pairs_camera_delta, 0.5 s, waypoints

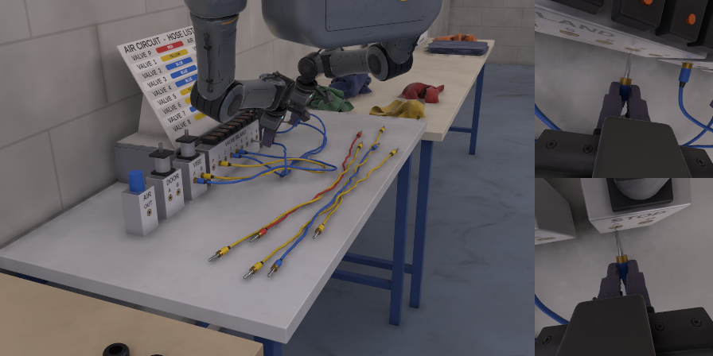R 92 -191 1934, -22 76 61, 40 -50 77, 12. L 3 -113 1755, -15 64 75, 37 -67 64, 12. Base. Camera 625, -3 -92 -38

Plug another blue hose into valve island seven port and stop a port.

R: position x=-20 y=-4 z=+7 rotation rx=-0.2 ry=+0.6 rz=-0.2 grip=-12 | L: position x=-20 y=-2 z=+8 rotation rx=-0.1 ry=+0.5 rz=-0.2 grip=-12 | base forward=+0 left=+0 turn_left=+0.0
